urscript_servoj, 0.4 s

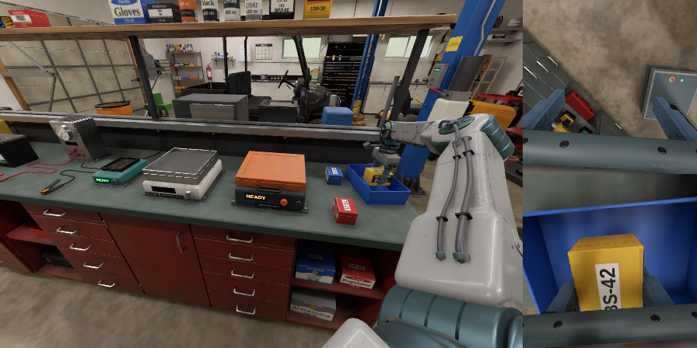R joints -42 110 42 -46 75 -102, 411 -891 76, 0 0 -100, 83 -56 0, 64. L joints 3 118 90 118 -93 0, 440 618 297, 0 0 -100, 0 -100 0, 110. Torso joints 698. Camera 127 -54 513, 70 -50 -51, -58 -81 0
servoj([-0.7308, 1.9136, 0.7333, -0.8085, 1.3060, -1.7875]) # right
rq_move(107) # right
servoj([0.0592, 2.0665, 1.5676, 2.0669, -1.6314, -0.0029]) # left
rq_move(0) # left
set_torso([0.698])

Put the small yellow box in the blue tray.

servoj([-0.8410, 1.9134, 0.7286, -0.7230, 1.2321, -1.8163]) # right
rq_move(123) # right
servoj([0.0605, 2.0646, 1.5675, 2.0652, -1.6328, -0.0028]) # left
